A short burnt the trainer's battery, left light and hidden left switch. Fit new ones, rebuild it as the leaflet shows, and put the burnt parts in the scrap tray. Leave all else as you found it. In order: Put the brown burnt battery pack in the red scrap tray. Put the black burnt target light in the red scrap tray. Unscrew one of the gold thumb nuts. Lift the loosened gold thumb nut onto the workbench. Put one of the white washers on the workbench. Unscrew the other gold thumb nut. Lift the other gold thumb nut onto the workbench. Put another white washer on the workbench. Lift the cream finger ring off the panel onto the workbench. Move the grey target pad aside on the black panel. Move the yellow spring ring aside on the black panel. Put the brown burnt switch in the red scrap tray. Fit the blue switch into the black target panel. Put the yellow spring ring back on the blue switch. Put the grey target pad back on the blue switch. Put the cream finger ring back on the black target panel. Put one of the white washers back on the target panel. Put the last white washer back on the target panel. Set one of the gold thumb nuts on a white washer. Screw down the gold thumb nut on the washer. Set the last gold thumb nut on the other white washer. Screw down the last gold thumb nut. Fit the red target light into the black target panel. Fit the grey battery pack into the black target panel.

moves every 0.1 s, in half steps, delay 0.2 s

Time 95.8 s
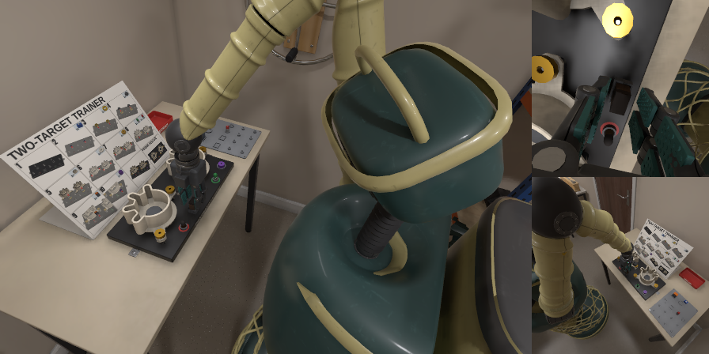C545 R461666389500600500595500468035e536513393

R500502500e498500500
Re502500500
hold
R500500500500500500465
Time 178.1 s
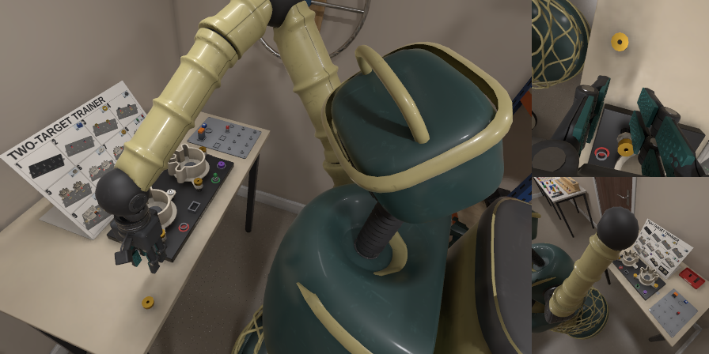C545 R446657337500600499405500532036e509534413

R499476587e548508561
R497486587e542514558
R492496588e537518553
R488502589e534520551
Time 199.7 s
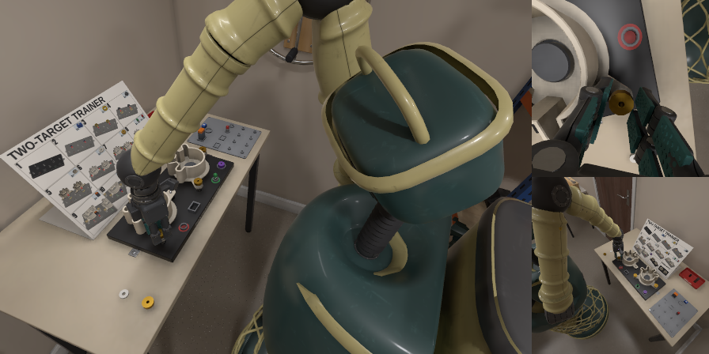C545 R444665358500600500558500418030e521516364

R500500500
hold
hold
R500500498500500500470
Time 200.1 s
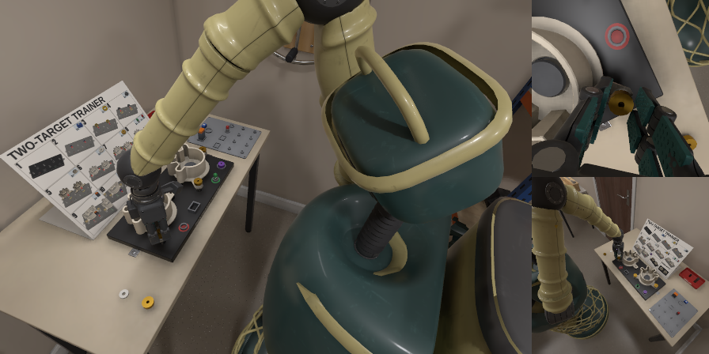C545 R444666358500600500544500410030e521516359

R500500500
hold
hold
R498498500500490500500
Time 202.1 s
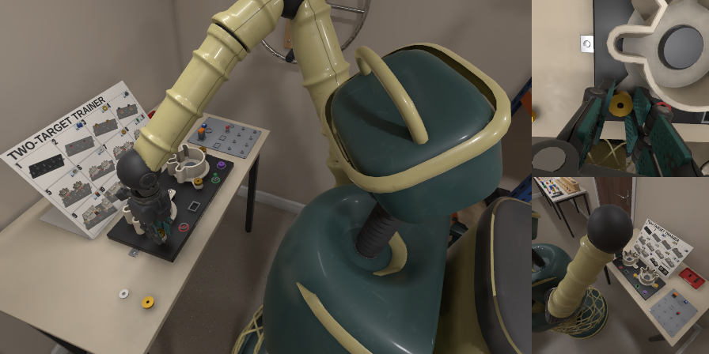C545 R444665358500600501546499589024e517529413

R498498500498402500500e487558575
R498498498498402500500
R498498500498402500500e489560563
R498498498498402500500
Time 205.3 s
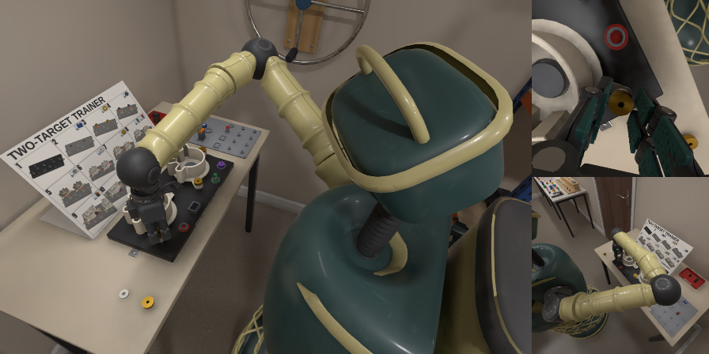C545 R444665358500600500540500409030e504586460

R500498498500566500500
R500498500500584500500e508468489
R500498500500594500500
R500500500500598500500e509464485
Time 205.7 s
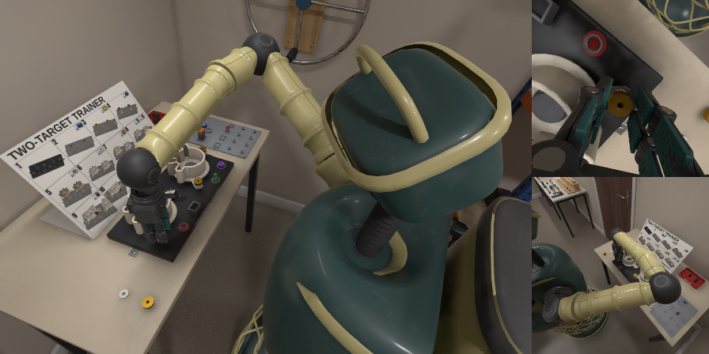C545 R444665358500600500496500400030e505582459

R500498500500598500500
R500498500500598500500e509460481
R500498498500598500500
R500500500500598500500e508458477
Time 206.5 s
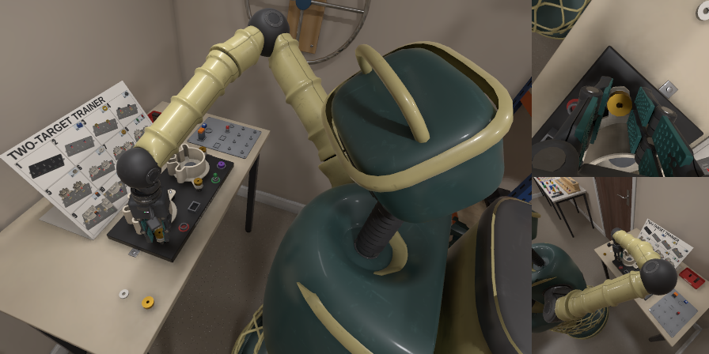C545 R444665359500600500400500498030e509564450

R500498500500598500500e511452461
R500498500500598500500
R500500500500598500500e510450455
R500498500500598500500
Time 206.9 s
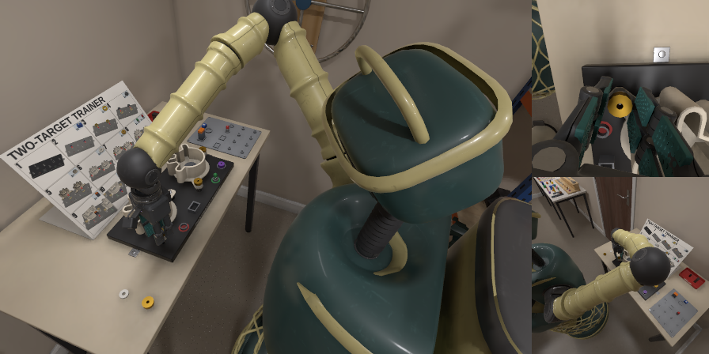C545 R444665358500600500426500567030e511553442

R500498500500598500500e512448445
R500498498500598500500
R500500500500598500500e512450435
R500500500500598500500
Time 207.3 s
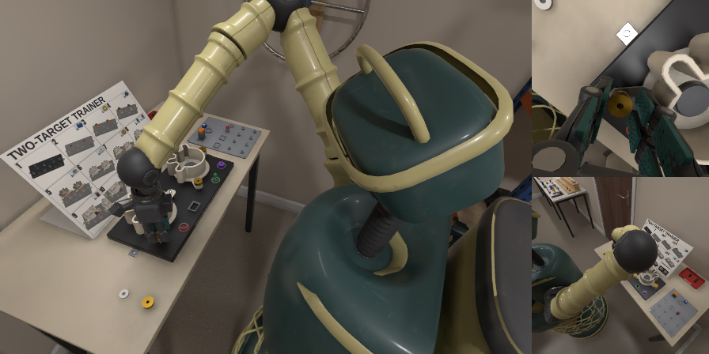C545 R444665358500600500492500600030e514542431

R500500500500598500500e511452427
R500498500500598500500
R500498500500598500500e511458417
R500498498500596500500
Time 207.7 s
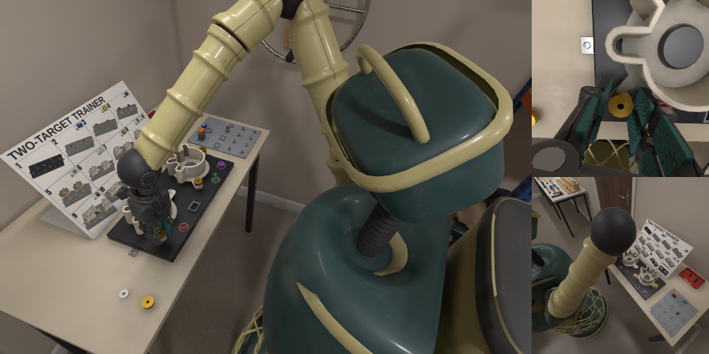C545 R444666358500600500563500577030e516530416

R500500498500596500500e510466412
R500500500500598500500
R500500500500598500500e508474412
R500498500500598500500
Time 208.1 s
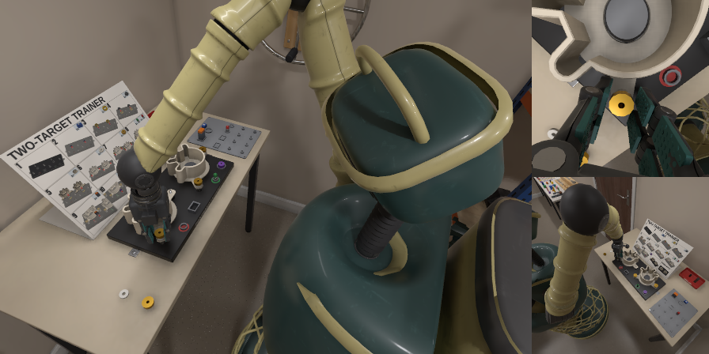C545 R444665358500600500599500513030e519522396

R500500500500596500500
R502500500500596500500e506488412
R500500500500588500500
R500500500500572500500
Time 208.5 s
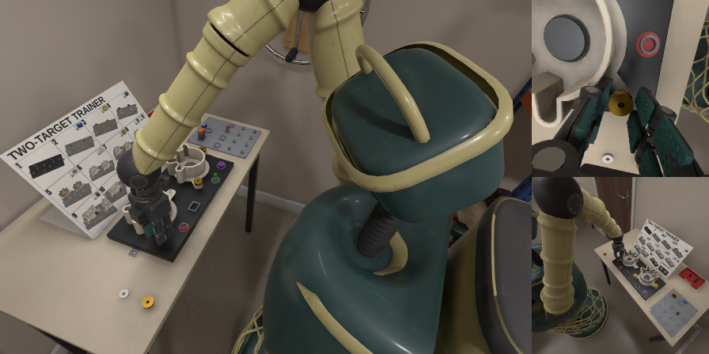C545 R444665358500600500581500441030e520516376

R500500500500548500500e503500458
R500500500500520500500
R500498502500504500500
R500498500
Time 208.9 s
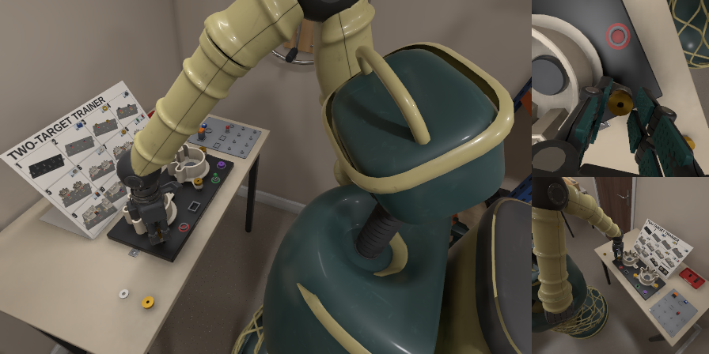C545 R444666358500600500545500411030e521516362

hold
hold
R500500500500500500470
hold
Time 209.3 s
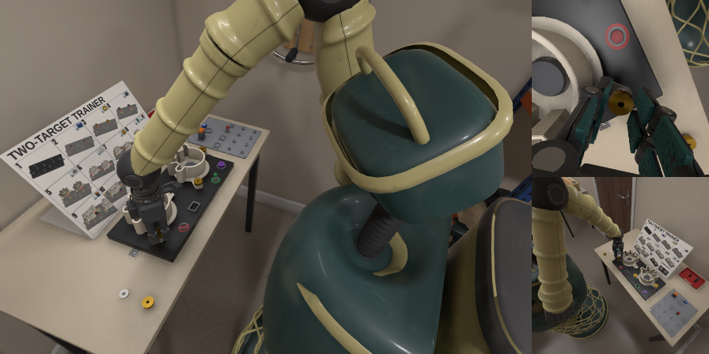C545 R444665358500600500545500411030e522516361

hold
hold
R498500500500496500500
R498496500500484500500
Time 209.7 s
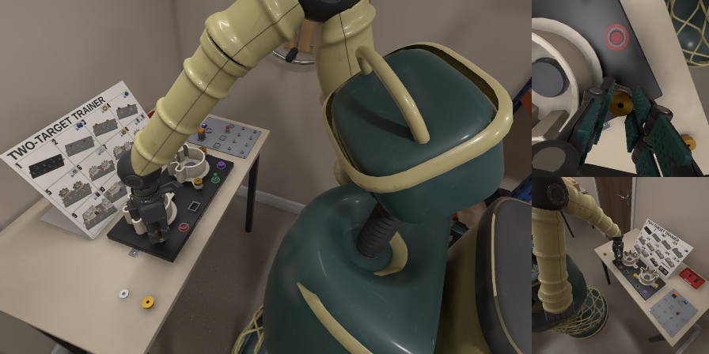C545 R444665358500600500545500410024e522516361

R500494500500470500500
R500492500500454500500
R500492500500442500500e502500559
R500492500500424500500e500504579
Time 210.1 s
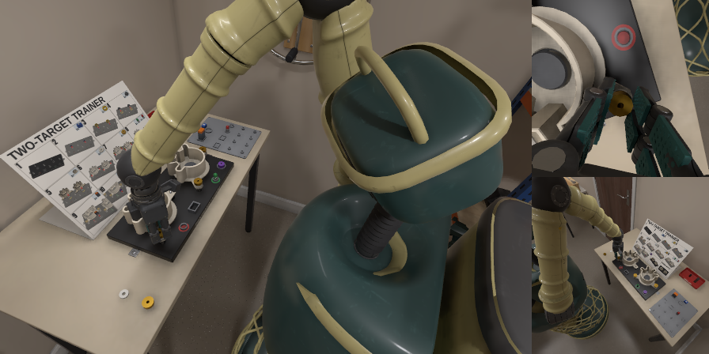C545 R444665358500600500559500419024e522516364

R500492500498410500500e498510591
R500492500498404500500e497516597
R498494500498402500500e494520601
R498492500498402500500
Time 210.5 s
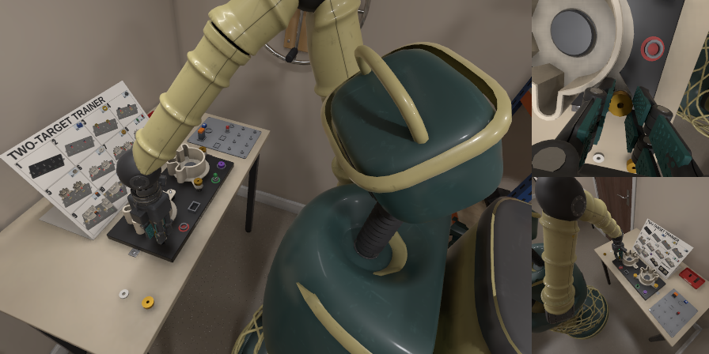C545 R444665358500600501595500468024e521517379

R498492500498402500500e494532603
R500494500498402500500e492538604
R500494500498402500500e491542598
R498494500498402500500e491548594
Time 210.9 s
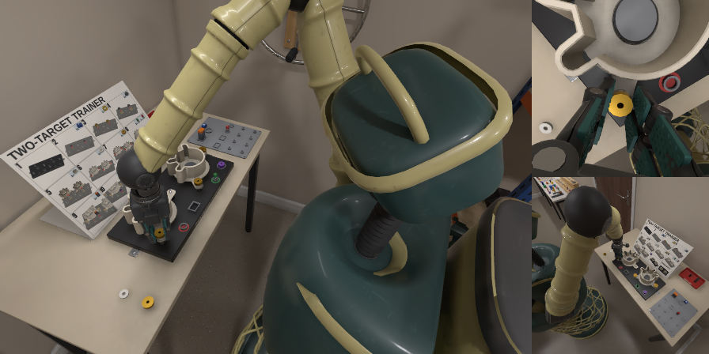C545 R444665358500600501591500542024e519522399

R498494500498404500500e490552590
R498494500498404500500
R498494498500402500500e488554577
R500494498500402500500
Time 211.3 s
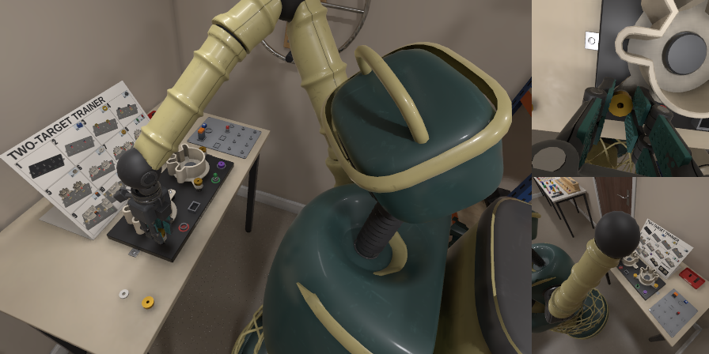C545 R444665358500600500537500593024e516532418

R500494500498402500500e490556567
R498494500498402500500e489558563
R498494500498402500500e490556557
R498494500500402500500e489554551
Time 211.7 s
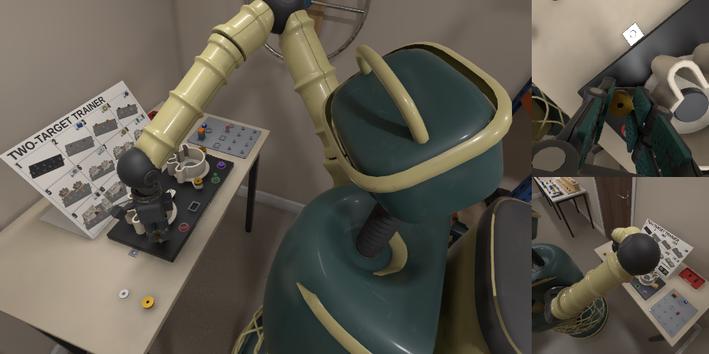C545 R444665358500600500463500593024e513544433

R498494500500402500500
R498494500500402500500e491552541
R500494500500402500500
R498494500498402500500e492548533
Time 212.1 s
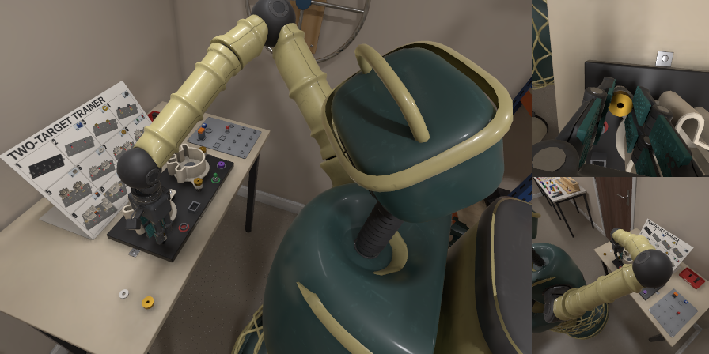C545 R444665358500600500409500542024e511555444

R498494500500402500500e490548531
R498494500500402500500
R498494500500402500500e491544525
R498494500500402500500
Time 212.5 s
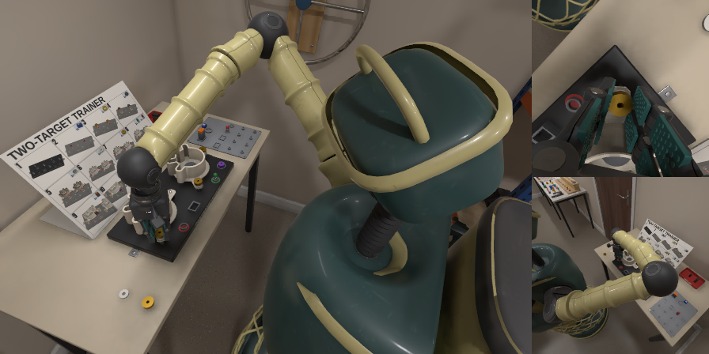C545 R444665358500600500405500468024e508567452

R498494500500402500500e492540521
R498494500500402500500
R498494500500402500500e493538517
R498494500500402500500
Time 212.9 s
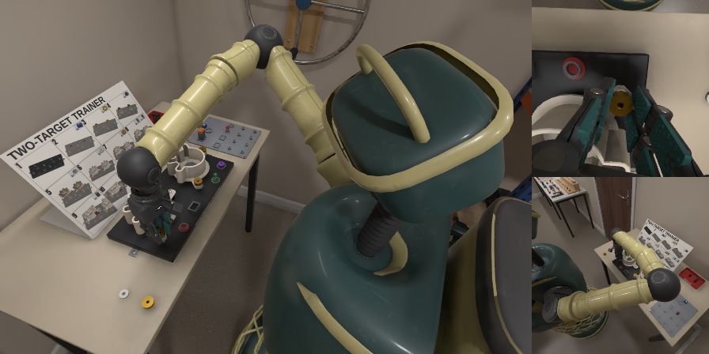C545 R444665358500600500453500412024e506576457

R498494500500404500500e494536513
R498494500500418500500
R498494500500438500500
R498494500500466500500e497512504
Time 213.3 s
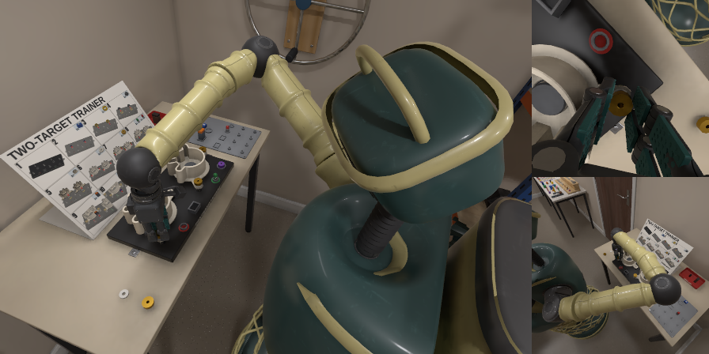C545 R444665358500600500524500403024e505585460

hold
R498494500500498500500
hold
hold
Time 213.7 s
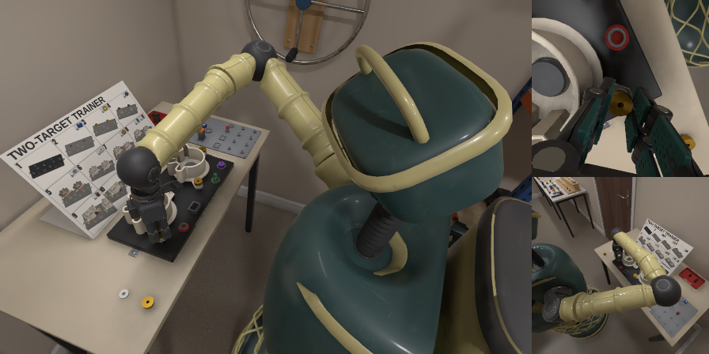C545 R444665358500600500545500411024e504588461

R498498500
R498500500500502500515
R498502500500502500506
R500502498
hold
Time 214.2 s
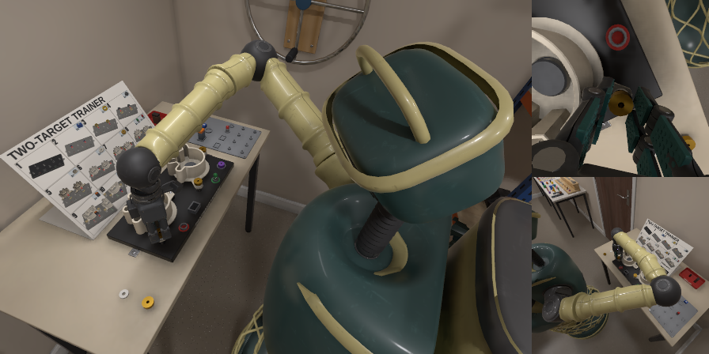C545 R444665359500600500545500411035e504588461

R502500498500504500500
R500500498500526500500
R500498498500552500500e503482494
R500498498500576500500
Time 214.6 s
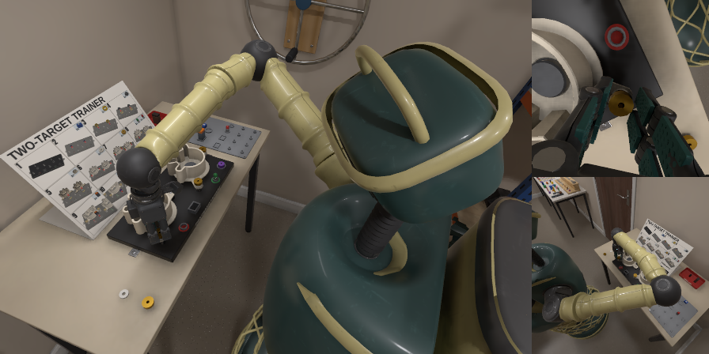C545 R444665359500600500541500409030e504588461

R502500500500592500500e508468489
R502500500500598500500
R500500498500600500500e507464485
R500498498500602500500
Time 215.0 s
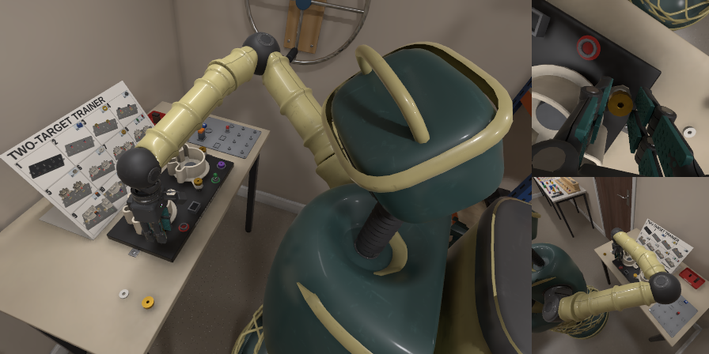C545 R444665358500600500481500402030e505582459

R500498500500602500500e509460481
R500498500500600500500
R500500500500600500500e508460479
R500498500500600500500
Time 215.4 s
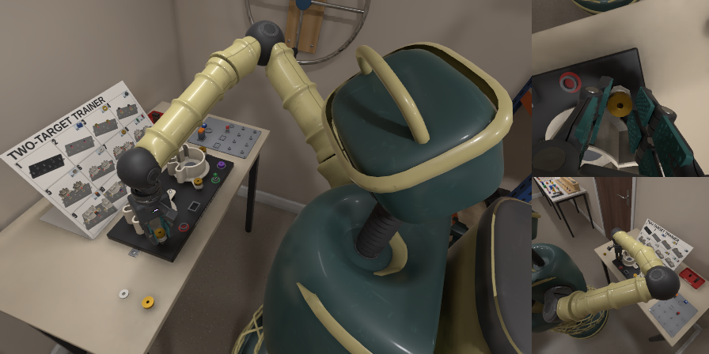C545 R444665358500600500418500443030e507573455

R500498500500600500500e511454473
R500498498500600500500
R500500498500600500500e510454467
R500498500500600500500
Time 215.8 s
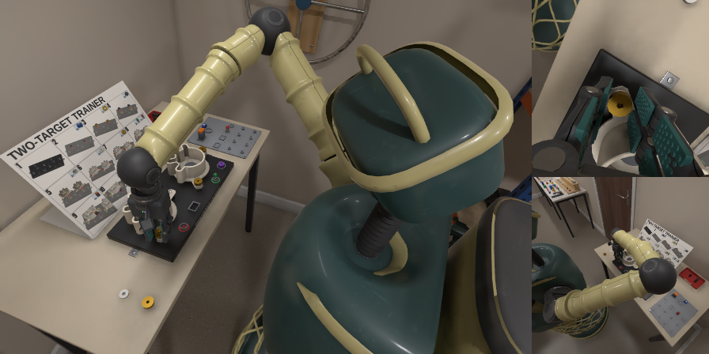C545 R444665358500600500401500517030e509563450

R500500500500600500500e511450459
R500498500500600500500
R500498500500600500500e511448451
R500498500500600500500
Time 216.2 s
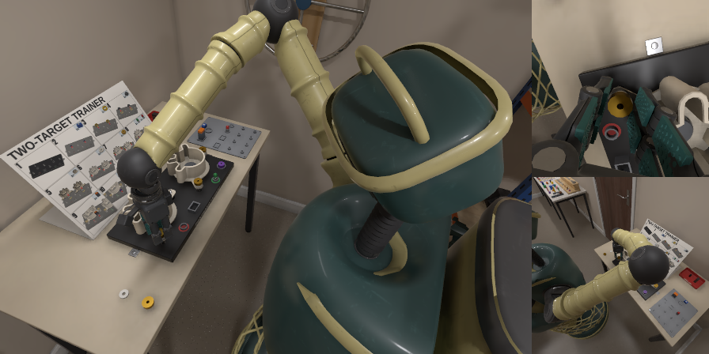C545 R444665358500600500442500581030e512552441

R500500498500600500500e511448441
R500498498500600500500
R500498500500600500500e512448431
R500498500500600500500
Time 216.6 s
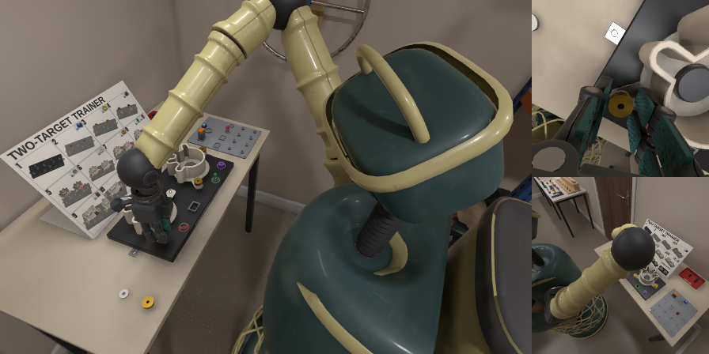C545 R444665358500600500515500599030e514540429

R500500500500600500500e512452423
R500498500500600500500
R500498500500600500500e511460415
R500498498500600500500
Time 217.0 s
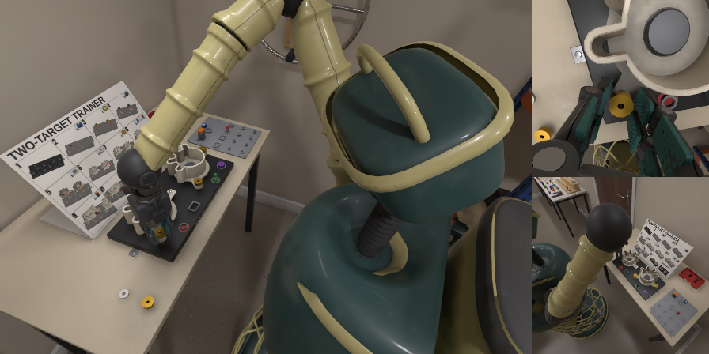C545 R444665358500600500580500560030e517529413

R500500498500600500500e510468408
R500500500500600500500
R500500500500598500500e508478410
R500498500500598500500
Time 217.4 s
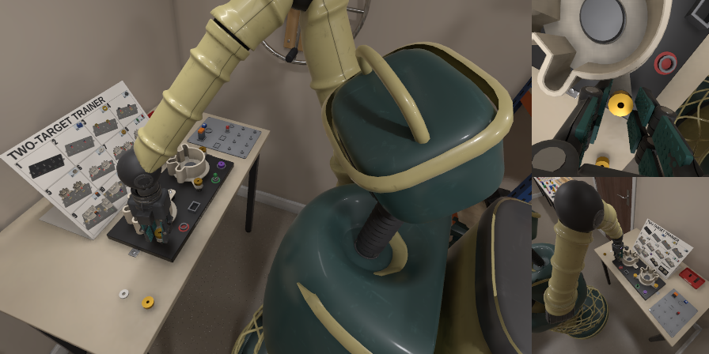C545 R444665358500600500599500486030e519520393

R500498500500596500500e506486412
R500500500500582500500
R500500500500564500500
R500500502500536500500
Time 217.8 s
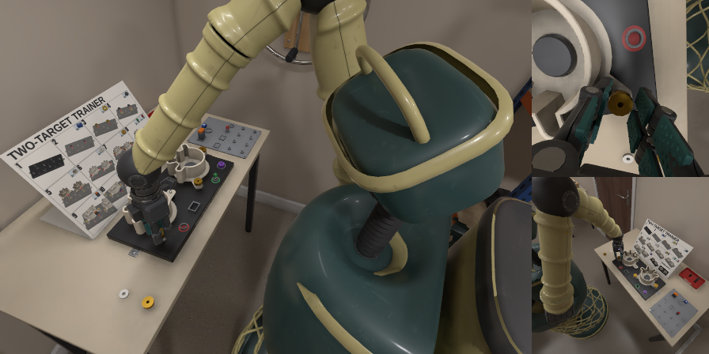C545 R444665358500600500564500423030e521516373

hold
hold
hold
R500500498500500500470
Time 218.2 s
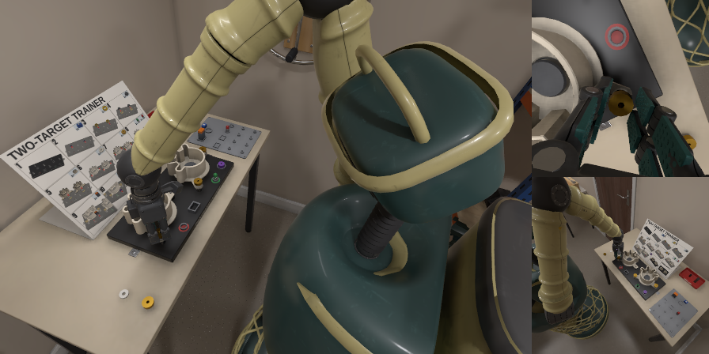C545 R444665359500600500544500410030e521515364

hold
hold
hold
R500498500500496500500
